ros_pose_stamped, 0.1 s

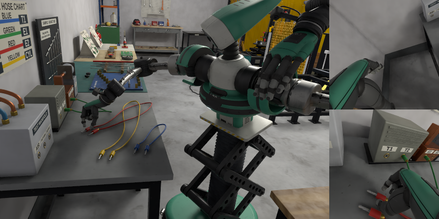R 565 -341 27, 27 12 -95, 44 -90 2, 13, tips 15 27 124, 15 67 126, 7 44 74, -10 40 66, -21 39 60. L 338 351 362, 0 0 -100, -100 0 0, 96, tips 15 12 123, 21 -106 124, 4 -106 125, -13 -107 122, -28 -104 102. Base. Camera 880 645 520, -56 -74 -38, -81 58 5
right_pose: {position: {x: 0.5649, y: -0.3406, z: 0.0268}, orientation: {x: -0.963, y: -0.225, z: -0.148, w: 0.026}}
right_gripper: {position: 0.0130}
right_thumb: {thumb_x: 0.0151, thumb_y: 0.0271, thumb_z: 0.1244}
right_index: {index_x: 0.0154, index_y: 0.0665, index_z: 0.1257}
right_middle: {middle_x: 0.0067, middle_y: 0.0436, middle_z: 0.0740}
right_ring: {ring_x: -0.0096, ring_y: 0.0404, ring_z: 0.0658}
right_little: {little_x: -0.0211, little_y: 0.0388, little_z: 0.0596}
left_pose: {position: {x: 0.3382, y: 0.3511, z: 0.3625}, orientation: {x: 0.707, y: -0.707, z: 0.000, w: 0.000}}
left_gripper: {position: 0.0960}
left_thumb: {thumb_x: 0.0150, thumb_y: 0.0120, thumb_z: 0.1231}
left_index: {index_x: 0.0211, index_y: -0.1057, index_z: 0.1242}
left_middle: {middle_x: 0.0040, middle_y: -0.1062, middle_z: 0.1253}
left_ring: {ring_x: -0.0126, ring_y: -0.1069, ring_z: 0.1215}
left_little: {little_x: -0.0281, little_y: -0.1044, little_z: 0.1022}
base: {forward: 0.0000, left: 0.0000, turn_left: 0.000}

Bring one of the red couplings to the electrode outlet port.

right_pose: {position: {x: 0.5651, y: -0.3406, z: 0.0224}, orientation: {x: -0.963, y: -0.225, z: -0.148, w: 0.026}}
right_gripper: {position: 0.0126}
right_thumb: {thumb_x: 0.0152, thumb_y: 0.0270, thumb_z: 0.1244}
right_index: {index_x: 0.0153, index_y: 0.0667, index_z: 0.1257}
right_middle: {middle_x: 0.0066, middle_y: 0.0435, middle_z: 0.0736}
right_ring: {ring_x: -0.0096, ring_y: 0.0404, ring_z: 0.0657}
right_little: {little_x: -0.0214, little_y: 0.0390, little_z: 0.0587}
left_pose: {position: {x: 0.3383, y: 0.3511, z: 0.3624}, orientation: {x: 0.707, y: -0.707, z: 0.000, w: 0.000}}
